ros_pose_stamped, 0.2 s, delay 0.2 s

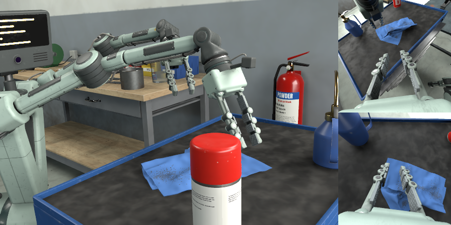R 760 -492 62, 25 -47 -84, -88 -48 0, 32. L 645 -234 130, 11 -77 -62, -99 -14 0, 35. Camera 576 -1196 331, 3 96 -27, 100 -4 -6
right_pose: {position: {x: 0.7602, y: -0.4922, z: 0.0620}, orientation: {x: 0.825, y: -0.491, z: 0.239, w: 0.143}}
right_gripper: {position: 0.0322}
left_pose: {position: {x: 0.6446, y: -0.2344, z: 0.1296}, orientation: {x: 0.680, y: -0.591, z: 0.326, w: 0.286}}
left_gripper: {position: 0.0348}

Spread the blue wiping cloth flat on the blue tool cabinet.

right_pose: {position: {x: 0.7648, y: -0.5029, z: 0.0596}, orientation: {x: 0.817, y: -0.492, z: 0.258, w: 0.155}}
left_pose: {position: {x: 0.6506, y: -0.3008, z: 0.0868}, orientation: {x: 0.691, y: -0.538, z: 0.383, w: 0.295}}
